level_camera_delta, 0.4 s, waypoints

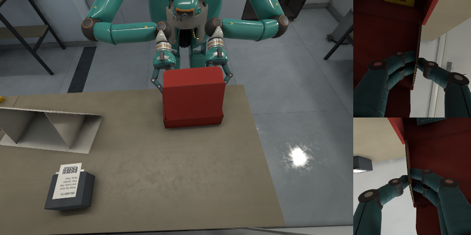R -63 520 437, 2 47 -88, 99 -10 -3, 0, tips 0 -11 143, 12 3 145, -12 5 145. L 143 517 445, 5 47 -88, 99 11 12, 0, tips 0 14 143, 12 0 144, -12 -1 144. Base. Camera 1491, -3 86 51, 100 4 0

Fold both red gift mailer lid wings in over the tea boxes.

R500504504496500500500t500518491i500484491m500490495 L498506504496501499500t500483491i500515492m500510494 B500500500
